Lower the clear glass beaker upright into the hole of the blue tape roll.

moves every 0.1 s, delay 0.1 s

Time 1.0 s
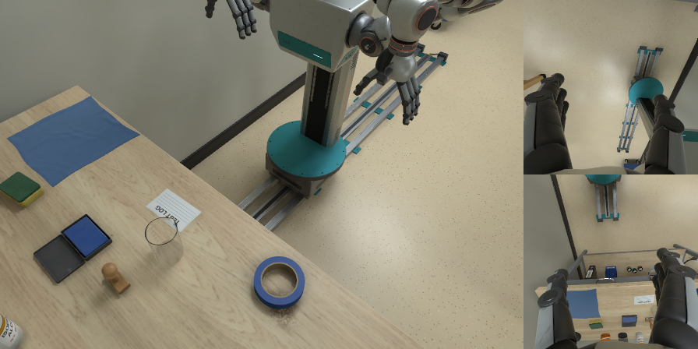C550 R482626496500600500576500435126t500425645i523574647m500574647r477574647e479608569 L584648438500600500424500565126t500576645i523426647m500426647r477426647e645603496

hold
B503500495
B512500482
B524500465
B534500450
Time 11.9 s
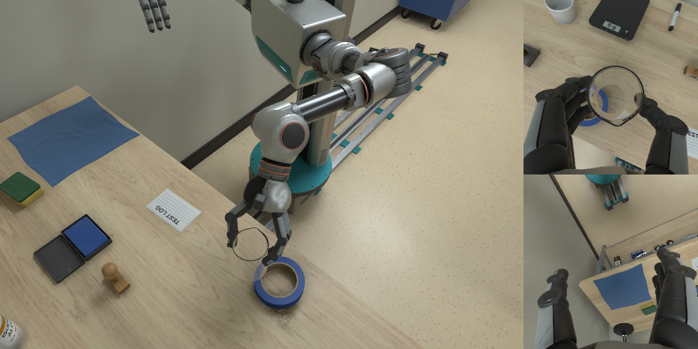C550 R427626507500600500549500413126t500425645i523574647m500574647r477574647e449608576 L508662340478577440406499533063t500545645i523467646m500465647r477470646e584627434

L523510497500495500500
L515512499500496500500
L508510500
L503507500500499500500
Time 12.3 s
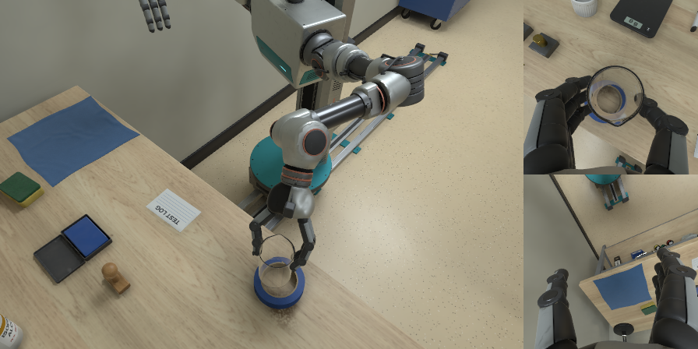C550 R427626506500600500549500413126t500425645i523574647m500574647r477574647e449608576 L517667339482577438404499526063t500545645i523467646m500465647r477470646e590631434

L500503501500499500500
hold
L500500500
hold
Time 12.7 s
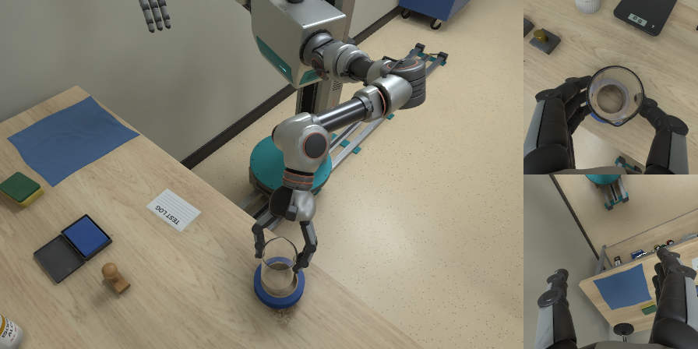C550 R427626506500600500549500413126t500425645i523574647m500574647r477574647e449608576 L517668339483577438403499525063t500545645i523467646m500465647r477470646e590632434

hold
L501502499501500500500
L503505499
L503509499501500499500
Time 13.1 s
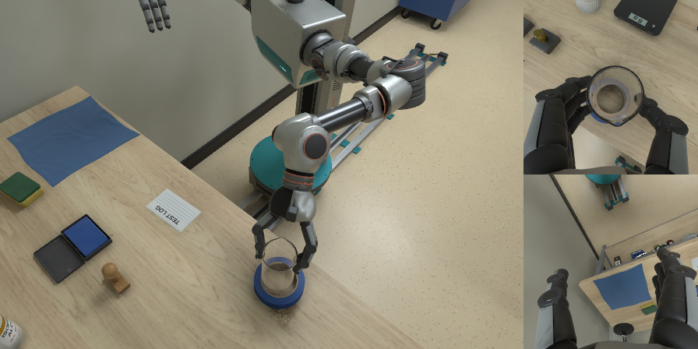C550 R427626507500600500549500413126t500425645i523574647m500574647r477574647e449608576 L518669339483577439403499525063t500545645i523467646m500465647r477470646e590632434

L503512500
L502514501
L501515501
L501513500
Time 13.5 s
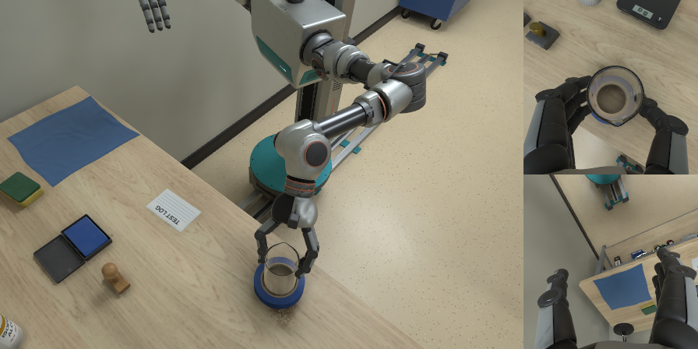C550 R427626506500600500549500413126t500425645i523574647m500574647r477574647e449608576 L519675339484578439403500525063t500545645i523467646m500465647r477470646e591635433

L502511500
L501508500
L499505500
hold
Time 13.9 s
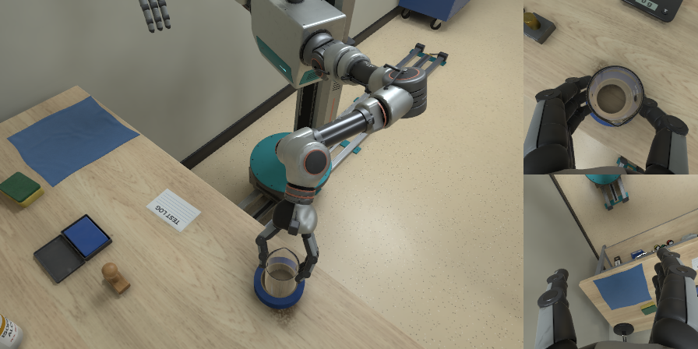C550 R427626506500600500549500413126t500425645i523574647m500574647r477574647e449608576 L519679339484578439403500525063t500545645i523467646m500465647r477470646e592637432

L499501501
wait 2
Lt500482498i500510498m500512498r500507499
Lt500494500i500503500m500504500r500502500
Lt500501500i500499500m500499500r500499500
Lt500501500i500499500m500499500r500499500
Lt500502500i500498500m500498500r500498500
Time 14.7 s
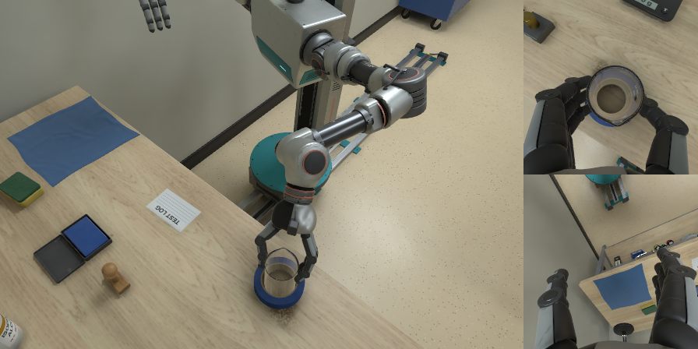C550 R427626507500600500549500413126t500425645i523574647m500574647r477574647e449608576 L519679339484578439403500525067t500547645i523465647m500463647r477468647e592637432

Lt500502500i500498500m500498500r500498500
Lt500506500i500493500m500493500r500492500
Lt500511500i500484500m500487500r500482500
Lt500514500i500480500m500483500r500477500
Lt500514501i500480500m500482500r500478500
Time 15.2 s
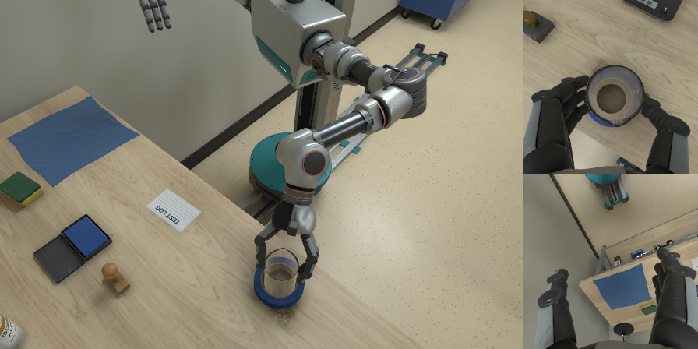C550 R427626507500600500549500413126t500425645i523574647m500574647r477574647e449608576 L519680339484578439403500525082t500554645i523456647m500454647r477458647e592637432

Lt500510500
hold
Lt500500499
Lt500498500
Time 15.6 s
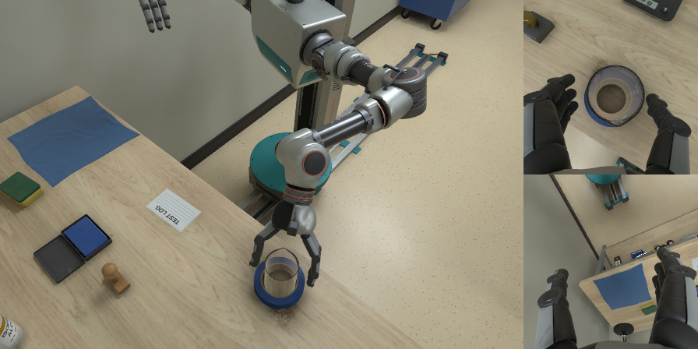C550 R427626506500600500549500413126t500425645i523574647m500574647r477574647e449608576 L519679339484578439403500525107t500564645i523440647m500440647r477440647e592637432

L500499500
L500494502
L500486505
L501477508
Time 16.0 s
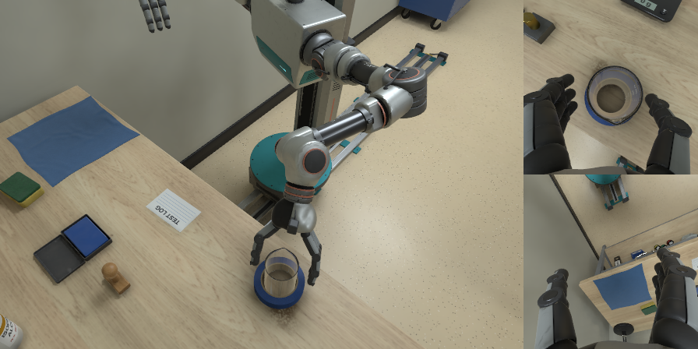C550 R427626506500600500549500413126t500425645i523574647m500574647r477574647e449608576 L519677340484578439403500525105t500563645i523440647m500439647r477440647e593636433

L501469509
L502463511e501481508
L502461513501500500500
L503464513
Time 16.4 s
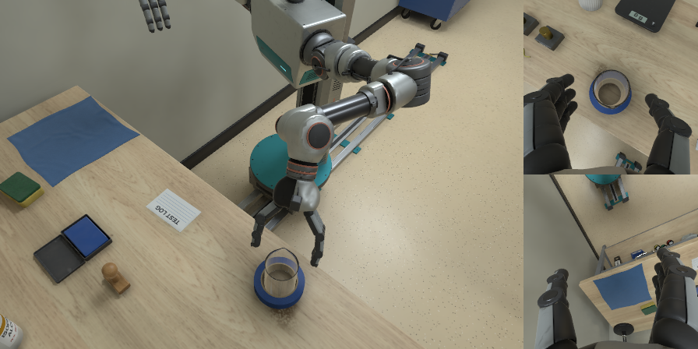C550 R427626506500600500549500413126t500425645i523574647m500574647r477574647e448608577 L519661345483578439403499526105t500563645i523440647m500439647r477440647e593629436

L504472510
L503480506
L502487504
L501494502
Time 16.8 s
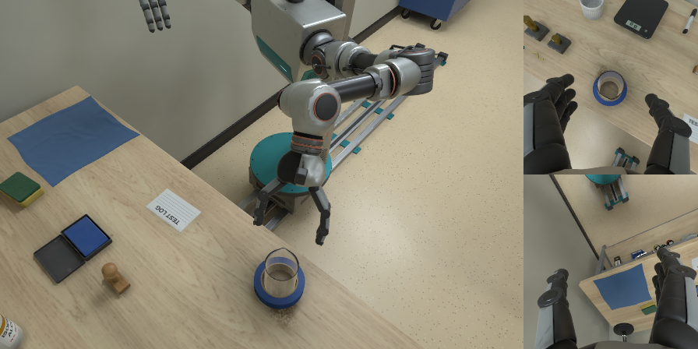C550 R427626506500600500549500413126t500425645i523574647m500574647r477574647e448608577 L521652348483578440403499525105t500563645i523440647m500439647r477440647e594626438

hold
L500500500
hold
hold
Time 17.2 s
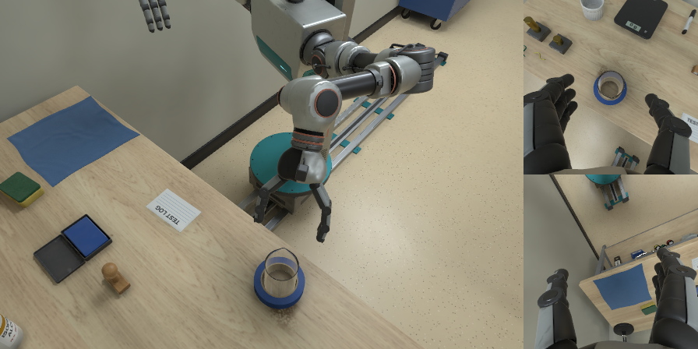C550 R427626506500600500549500413126t500425645i523574647m500574647r477574647e448608577 L521651349484578440403499525105t500563645i523440647m500439647r477440647e594625438

hold
hold
hold
hold
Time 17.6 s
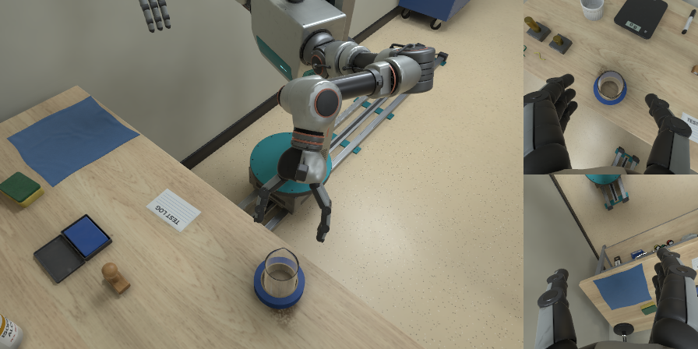C550 R427626506500600500549500413126t500425645i523574647m500574647r477574647e448608577 L521651349484578440403499525105t500563645i523440647m500439647r477440647e594625438

done
